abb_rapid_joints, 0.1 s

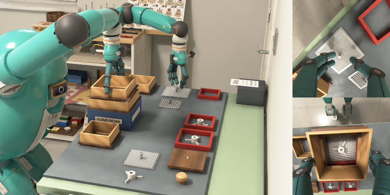R joints 146 48 -85 113 120 -82 3, 369 7 158, 3 1 -100, 0 100 1, 126, tips 0 -75 145, 12 68 146, -12 68 146. L joints 120 84 -92 92 -75 84 -12, 544 344 57, 0 0 -100, 71 -71 0, 35, tips 0 30 146, 12 -22 147, -12 -23 146. Torso joints 380. Base. Camera 832 -1354 688, -23 90 -38, 97 25 1
T_ROB_R: MoveAbsJ [146.3,48.0,-85.2,112.7,119.8,-82.2,3.4], vmax, fine, tool0;
T_ROB_R: g_MoveTo 125.8;
T_ROB_R: Set_thumb [0.0,-74.8,145.0];
T_ROB_R: Set_index [11.5,68.1,146.0];
T_ROB_R: Set_middle [-11.5,68.0,145.8];
T_ROB_L: MoveAbsJ [120.2,83.8,-91.5,92.3,-75.2,83.7,-12.2], vmax, fine, tool0;
T_ROB_L: g_MoveTo 34.8;
T_ROB_L: Set_thumb [0.0,29.8,145.6];
T_ROB_L: Set_index [11.5,-21.5,146.5];
T_ROB_L: Set_middle [-11.5,-22.7,146.5];
Set_torso [379.9];
Set_base [0.0,0.0,0.0];

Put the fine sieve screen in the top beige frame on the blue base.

T_ROB_R: MoveAbsJ [145.9,46.6,-85.5,110.9,120.6,-83.3,2.6], vmax, fine, tool0;
T_ROB_R: g_MoveTo 111.1;
T_ROB_R: Set_thumb [0.0,-47.1,151.7];
T_ROB_R: Set_index [11.5,46.9,149.2];
T_ROB_R: Set_middle [-11.5,44.7,148.9];
T_ROB_L: MoveAbsJ [118.2,83.5,-91.9,92.9,-75.8,81.7,-11.6], vmax, fine, tool0;
T_ROB_L: g_MoveTo 26.7;
T_ROB_L: Set_thumb [0.0,23.6,145.5];
T_ROB_L: Set_index [11.5,-18.0,146.0];
T_ROB_L: Set_middle [-11.5,-20.0,146.0];
